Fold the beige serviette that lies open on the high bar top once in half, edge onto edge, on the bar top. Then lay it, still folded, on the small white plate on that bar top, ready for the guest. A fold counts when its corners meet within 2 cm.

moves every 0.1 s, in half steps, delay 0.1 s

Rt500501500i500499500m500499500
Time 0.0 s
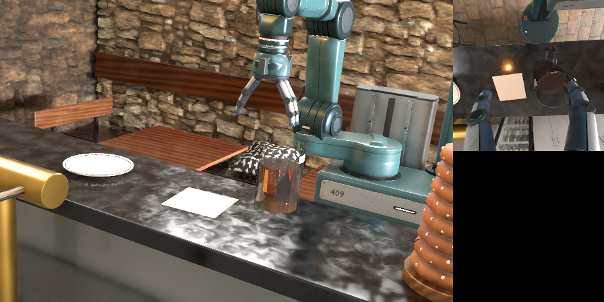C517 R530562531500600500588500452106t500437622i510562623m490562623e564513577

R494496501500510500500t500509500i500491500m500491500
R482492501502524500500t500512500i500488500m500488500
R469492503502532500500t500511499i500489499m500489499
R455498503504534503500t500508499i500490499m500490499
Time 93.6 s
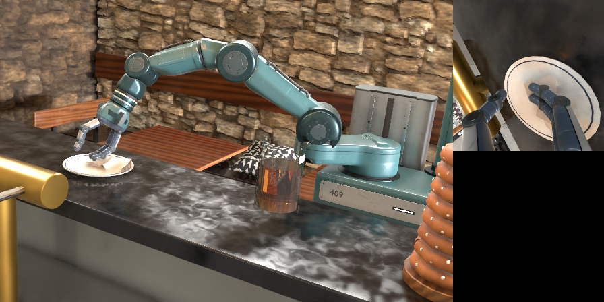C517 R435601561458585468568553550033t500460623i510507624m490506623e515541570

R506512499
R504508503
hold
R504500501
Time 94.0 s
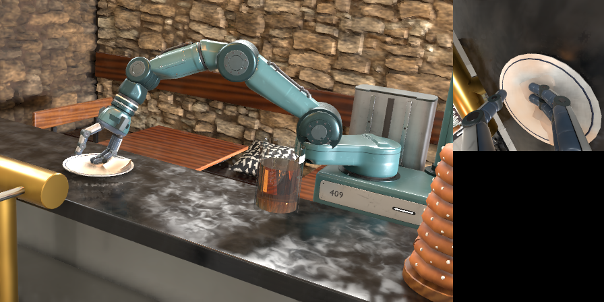C517 R435603561458585468568553551033t500460623i510507624m490506623e515540570

hold
hold
hold
hold
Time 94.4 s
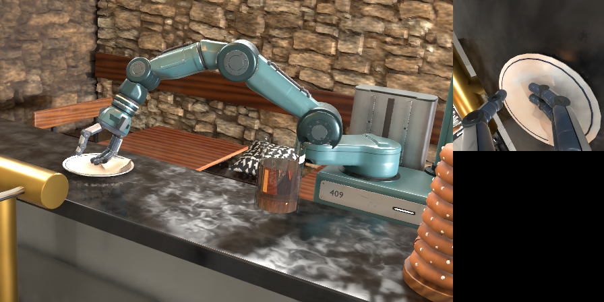C517 R436603561458585468568553551032t500460623i510507624m490506623e515540570

hold
R504500501
R504502501
hold
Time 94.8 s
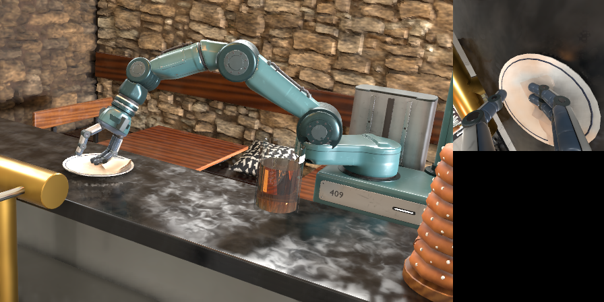C517 R436603561458585468568553551032t500460623i510506623m490506623e515540570

Ri500501500m500501500
hold
hold
hold
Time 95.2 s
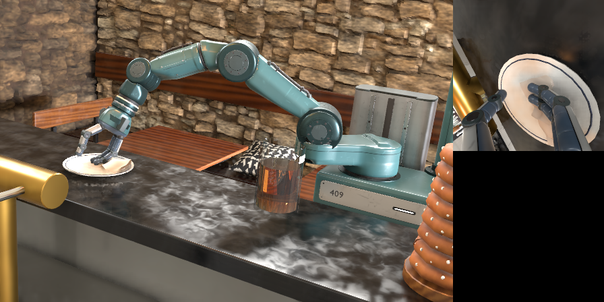C517 R436604561458585468568553551031t500460623i510505623m490505623e515541570

R502500500
hold
hold
R502502498
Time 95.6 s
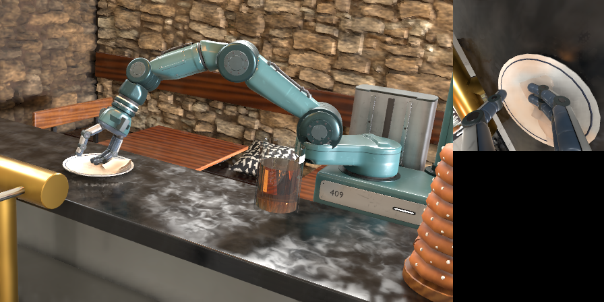C517 R436604561458585468568553551031t500460623i510505623m490505622e515541570

hold
hold
hold
hold
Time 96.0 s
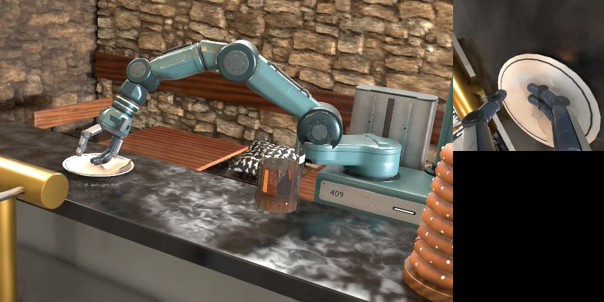C517 R436604561458585468568553551031t500460623i510505622m490505622e515541570

hold
hold
R500500500
R498500502
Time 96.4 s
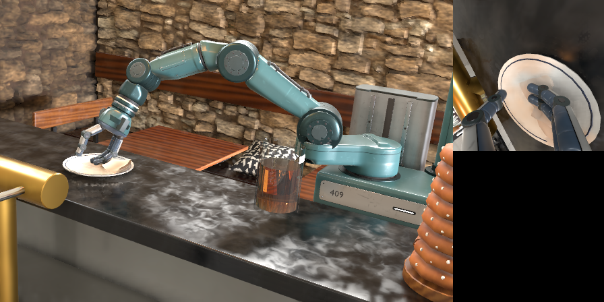C517 R436604561458585468568553551031t500460623i510505622m490505622e515541570

R495500503
R495500505
R493500505
R493500503
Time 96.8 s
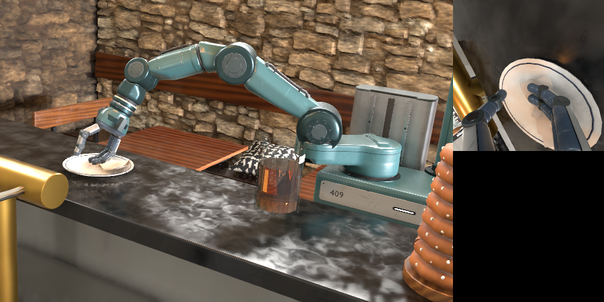C517 R434604562458585468568553551031t500460623i510505622m490505622e514542570

R498500502
hold
hold
hold
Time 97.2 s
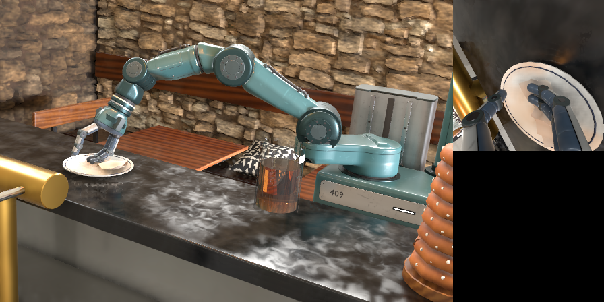C517 R433604562458585468568553551031t500460623i510505622m490505622e513543571

hold
hold
hold
hold
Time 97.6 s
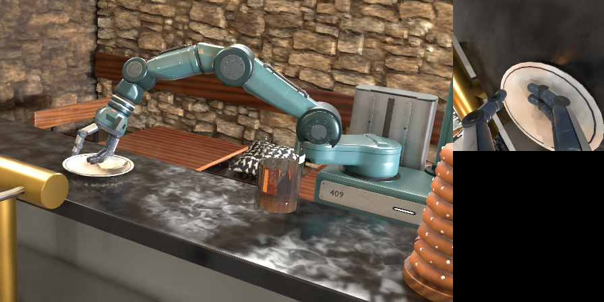C517 R433604562458585468568553551031t500460623i510505622m490505622e513543571

hold
hold
hold
hold
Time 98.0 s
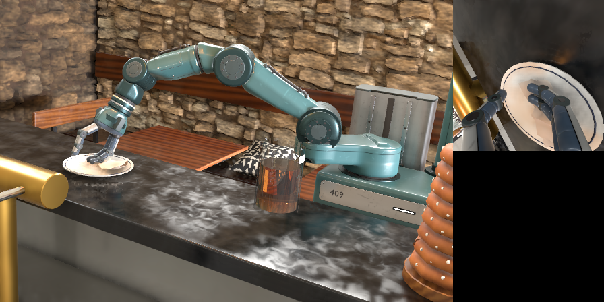C517 R433604562458585468568553551031t500460623i510505622m490505622e513543571

hold
hold
hold
hold
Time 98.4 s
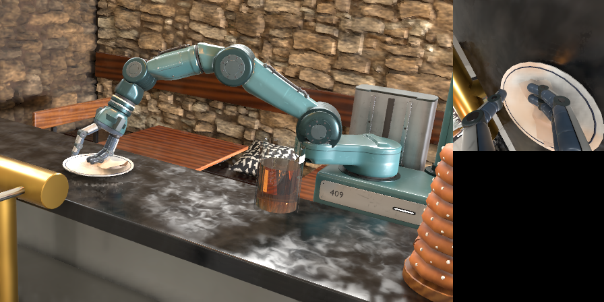C517 R433604562458585468568553551031t500460623i510505622m490505622e513543571

hold
hold
hold
hold
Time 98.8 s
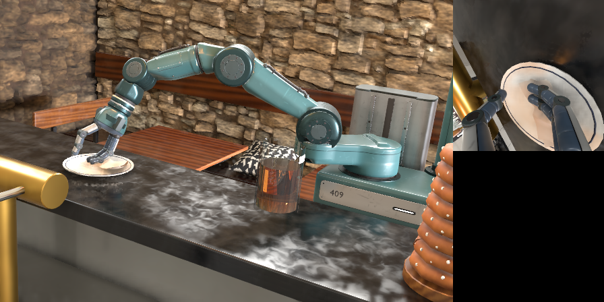C517 R433604562458585468568553551031t500460623i510505622m490505622e513543571

hold
hold
hold
hold
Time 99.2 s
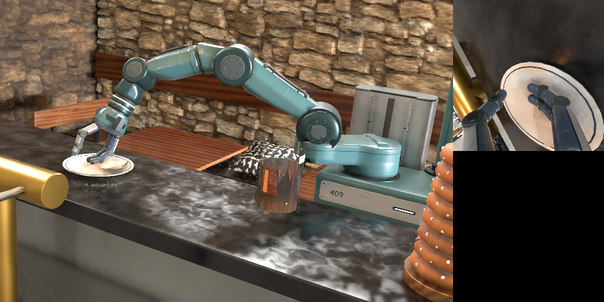C517 R433604562458585468568553551031t500460623i510505622m490505622e513543571

hold
hold
hold
hold
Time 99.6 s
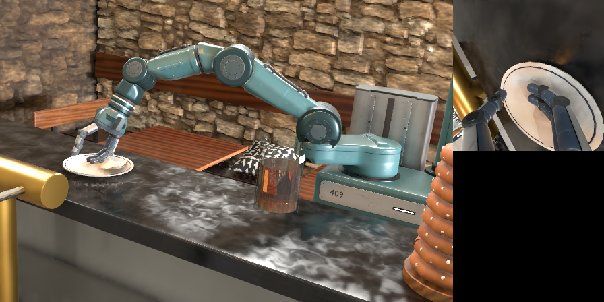C517 R433604562458585468568553551031t500460623i510505622m490505622e513543571

hold
hold
hold
hold
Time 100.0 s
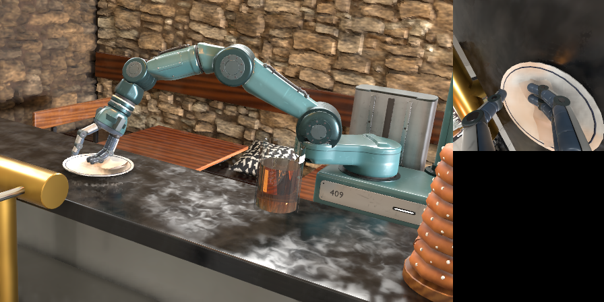C517 R433604562458585468568553551031t500460623i510505622m490505622e513543571

hold
hold
hold
hold
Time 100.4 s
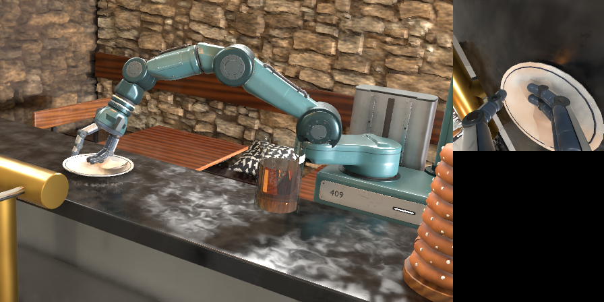C517 R433604562458585468568553551031t500460623i510505622m490505622e513543571

hold
hold
hold
hold
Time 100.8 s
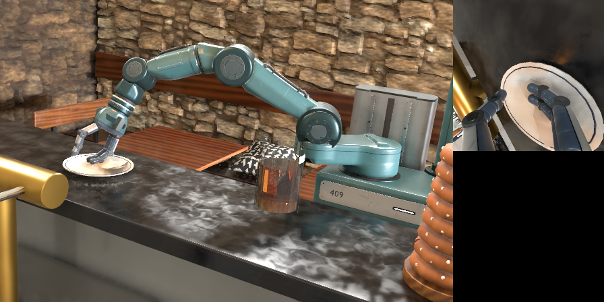C517 R433604562458585468568553551031t500460623i510505622m490505622e513543571

hold
hold
hold
hold
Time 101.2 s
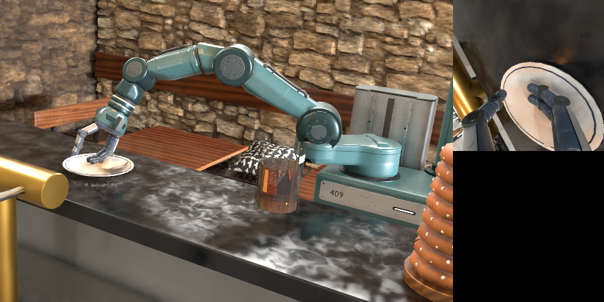C517 R433604562458585468568553551031t500460623i510505622m490505622e513543571

hold
hold
hold
hold
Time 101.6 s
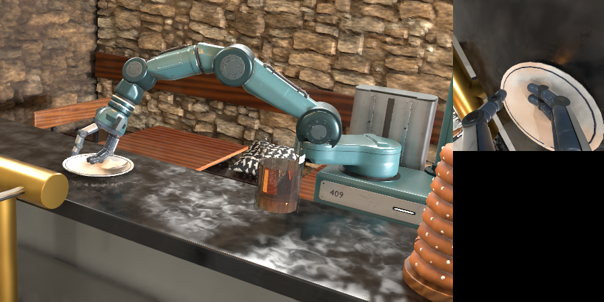C517 R433604562458585468568553551031t500460623i510505622m490505622e513543571

hold
hold
hold
hold
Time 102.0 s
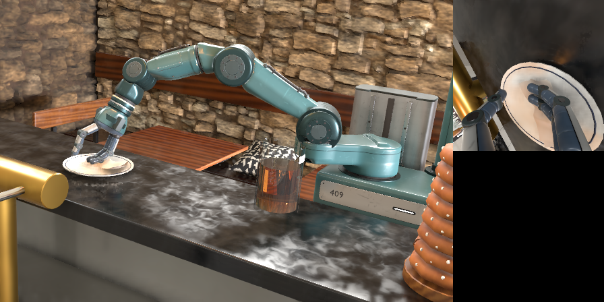C517 R433604562458585468568553551031t500460623i510505622m490505622e513543571

hold
hold
hold
hold
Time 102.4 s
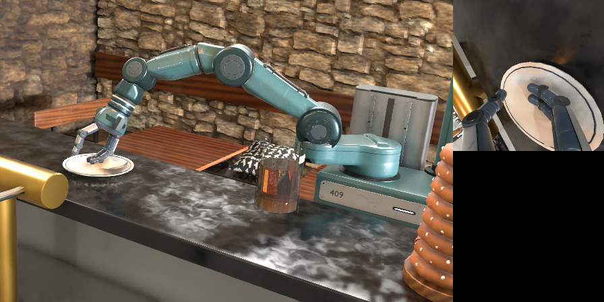C517 R433604562458585468568553551031t500460623i510505622m490505622e513543571

hold
hold
hold
hold
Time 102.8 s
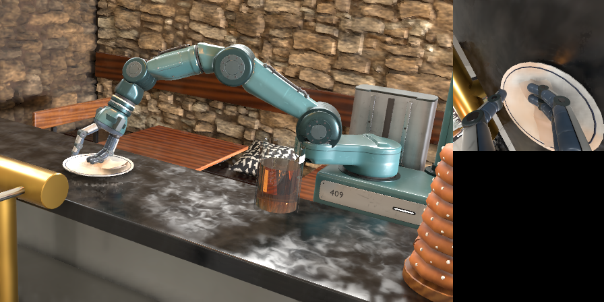C517 R433604562458585468568553551031t500460623i510505622m490505622e513543571

hold
hold
hold
hold
